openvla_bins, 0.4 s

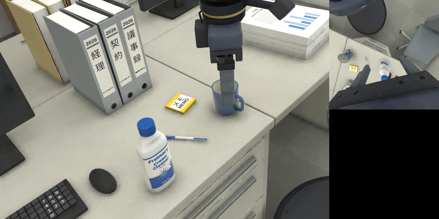R 108 -51 583, 15 75 64, -10 66 -75, 86. Camera 706, -17 -75 -64

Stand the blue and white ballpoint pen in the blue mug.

126 146 202 131 131 136 162
